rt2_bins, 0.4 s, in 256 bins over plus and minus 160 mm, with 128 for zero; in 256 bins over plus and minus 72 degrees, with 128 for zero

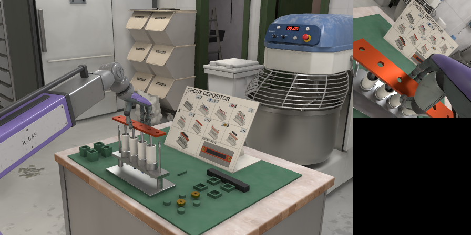R 720 245 1132, 0 0 -100, 100 0 0, 38, tips 17 18 122, 21 72 123, 4 71 123, -12 70 119, -28 66 108. Base. Camera -36 -784 1550, 65 70 -30, 74 -68 0

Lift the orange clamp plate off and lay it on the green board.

0 128 128 134 128 128 128 190 128 128 128 128 128 128 128 128 128 128 130 128 128 128 128 128 128 128
